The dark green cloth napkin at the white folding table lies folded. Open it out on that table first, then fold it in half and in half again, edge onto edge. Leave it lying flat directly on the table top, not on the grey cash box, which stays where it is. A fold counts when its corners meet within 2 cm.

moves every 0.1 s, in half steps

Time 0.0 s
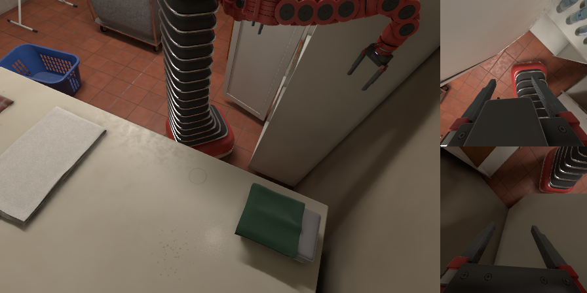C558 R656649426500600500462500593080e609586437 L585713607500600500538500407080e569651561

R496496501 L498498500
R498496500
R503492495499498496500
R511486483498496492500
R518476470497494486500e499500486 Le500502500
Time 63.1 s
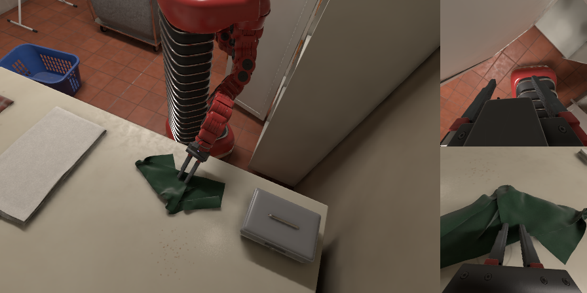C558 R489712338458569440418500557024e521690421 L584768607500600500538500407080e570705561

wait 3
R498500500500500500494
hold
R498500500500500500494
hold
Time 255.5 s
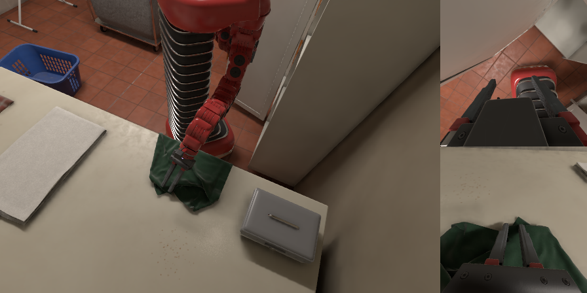C558 R475709328457566438418500557023e519687411 L584768607500600500538500407080e570704561

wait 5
R500498502
hold
hold
hold
R498502500
R498504500
R498508500
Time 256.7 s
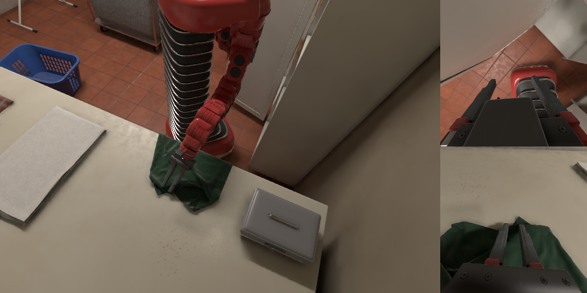C558 R475710328457566438418500557023e519688411 L584768607500600500538500407080e570704561

R498508502
R498508502
R498508502
R498508500
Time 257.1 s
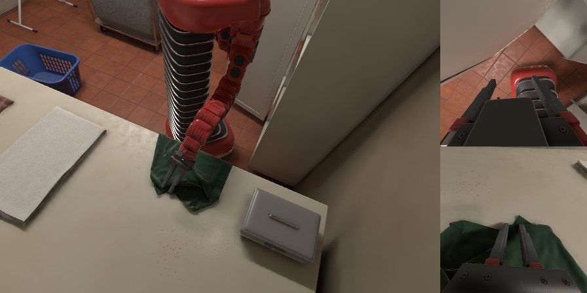C558 R475711328457566438418500557023e519689411 L584768607500600500538500407080e570704561

R500508500
R500508500
R500508502
R498498500
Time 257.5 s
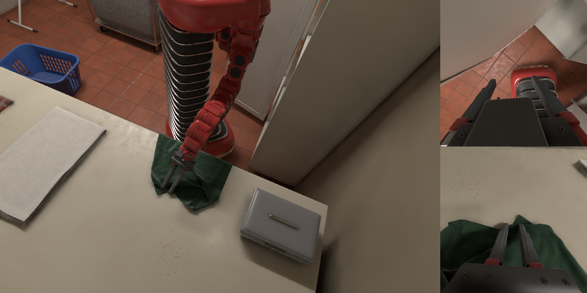C558 R475712328457565438418500557023e519689412 L584768607500600500538500407080e570704561

hold
R498498500
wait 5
R498500502
hold
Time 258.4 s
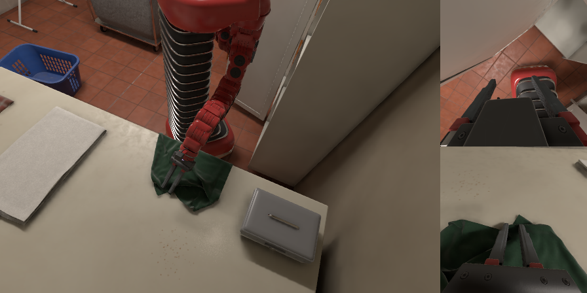C558 R475712328457566438418500557023e519689412 L584768607500600500538500407080e570704561

hold
hold
R498500500500500500494
hold
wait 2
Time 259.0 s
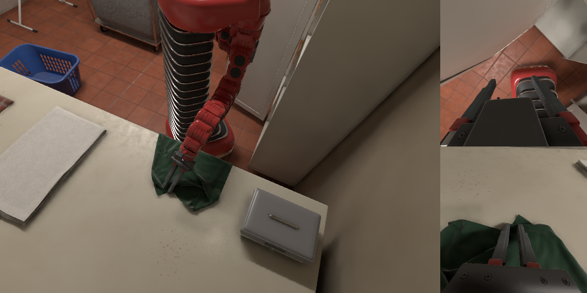C558 R475712328457565438418500557017e519689412 L584768607500600500538500407080e570704561

R500500500500500500494
hold
R500500500500500500497
hold
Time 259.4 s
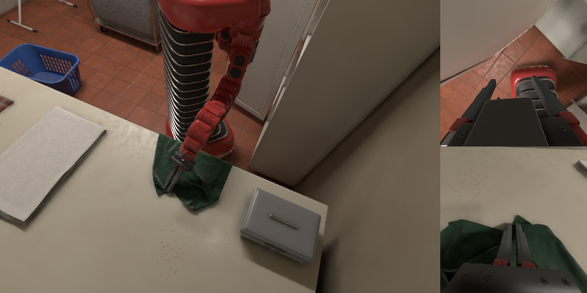C558 R475712328456565438418500557007e519689412 L584768607500600500538500407080e570704561

R498500502500500500497
hold
hold
hold
R498500500502500498497
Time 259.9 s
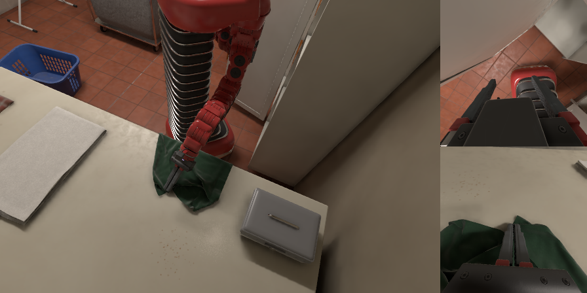C558 R475712328456565438418500557003e519690412 L584768607500600500538500407080e570704561

R496494501497504495500
R490484502489512488500
R486472503482518483504
R482462504477524480500
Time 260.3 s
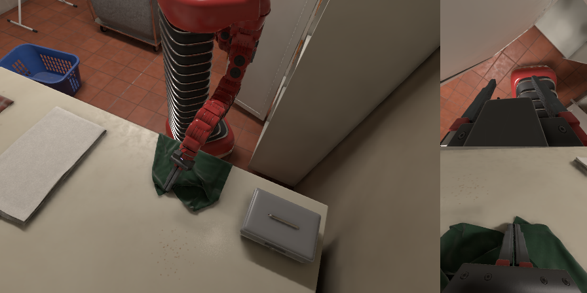C558 R474711328456565437421505561003e519689412 L584768607500600500538500407080e570704561

R482458504475526479500
R482458504475526479500
R482458504475526477500
R480458504475526477500
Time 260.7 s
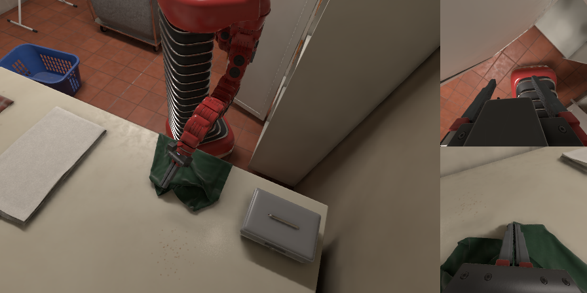C558 R472705328455562435431522569003e517687412 L584768607500600500538500407080e570704561

R482462504480522482500
R488474502485514489500
hold
hold
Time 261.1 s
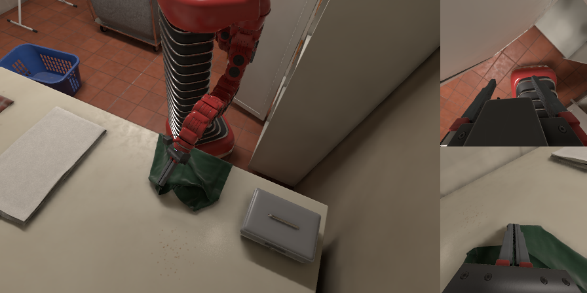C558 R470701328454559434440533572003e516686413 L584768607500600500538500407080e570704561

hold
hold
R484492501492508489500
R471486500484516481500
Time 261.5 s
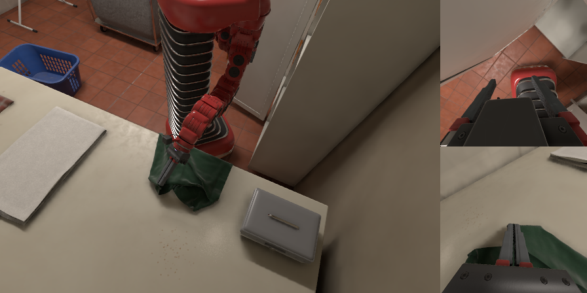C558 R469700328454559434442536573003e516686413 L584768607500600500538500407080e570704561

R459480500476524472500
R457478499471526469500
R455478499469528470500e471484510 Le502500500
R455478499469528470500e476484511
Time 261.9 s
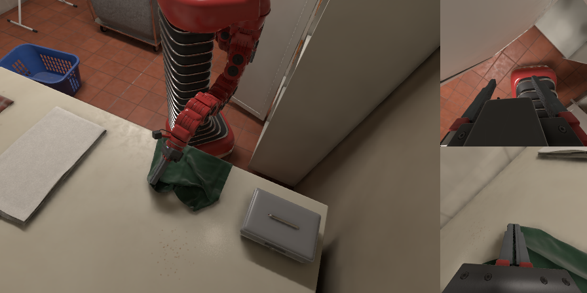C558 R463697328454556432459555573003e512684413 L584768607500600500538500408080e570704561

R453480500469528470500
R453482502469528468500
R453482500469528468500
R453486502471528467500
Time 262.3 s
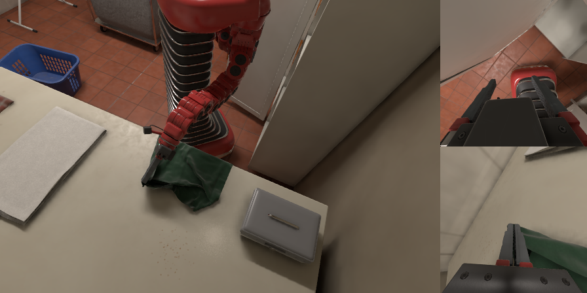C558 R456694328452553430480571567003e508682415 L584768607500600500538500407080e570704561

R453490500471528469500
R453490500471528469500
R453492500469526470500
R451496500469526468500
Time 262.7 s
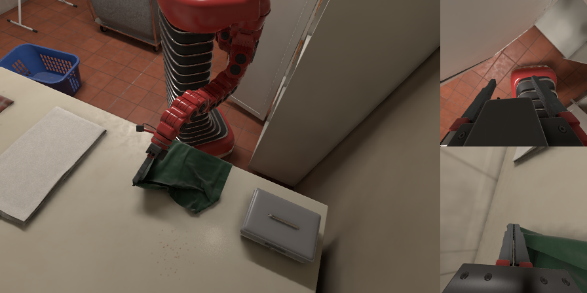C558 R449693327451550429502582557003e505680415 L584768607500600500538500407080e570704561

R449504500469526468500
R449506500467524468500e475506507
R451510500467524468500e475510505
R451512500467524468500
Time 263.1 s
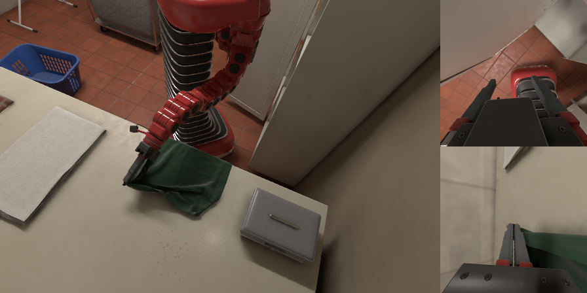C558 R441694327449546427523589541003e502680415 L584768607500600500538500407080e570704561

R451516500469524468500
R453516500469524468500
R455512499469524468500
R455516501469524468500
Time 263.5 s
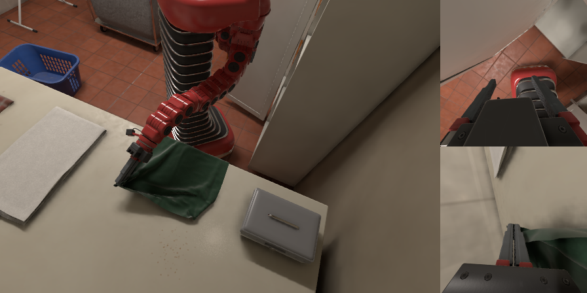C558 R434698326448543426542588522003e499680415 L584768607500600500538500407080e570704561

R453518502469524468500
R451526500468524466500
R449532499470522463500
R451538498470522463500
